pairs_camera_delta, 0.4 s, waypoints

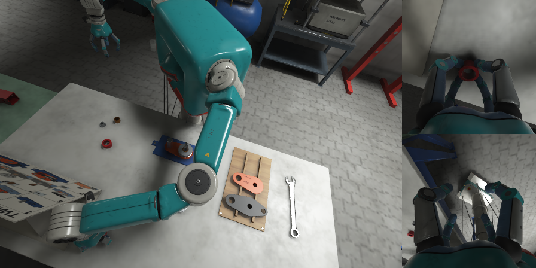R -453 -409 899, -13 56 82, 96 -13 24, 77, tips 0 -45 123, 45 0 123, 0 45 123, -45 0 123. L -314 310 580, -13 55 82, 51 -67 53, 30, tips 0 21 122, 22 0 122, 0 -22 123, -21 0 123. Base. Camera 703, 13 -56 -82

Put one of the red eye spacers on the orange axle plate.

R: position x=+0 y=+0 z=+0 grip=+1 index index_x=+0 index_y=+0 index_z=+0 middle middle_x=+0 middle_y=+0 middle_z=+0 ring ring_x=+0 ring_y=+0 ring_z=+0 | L: position x=+29 y=-64 z=-102 rotation rx=+0.1 ry=-0.8 rz=-1.2 grip=-15 thumb thumb_x=+0 thumb_y=-13 thumb_z=-6 index index_x=-18 index_y=+0 index_z=-9 middle middle_x=+0 middle_y=+19 middle_z=-9 ring ring_x=+19 ring_y=+0 ring_z=-9 | base forward=+0 left=+0 turn_left=+0.0
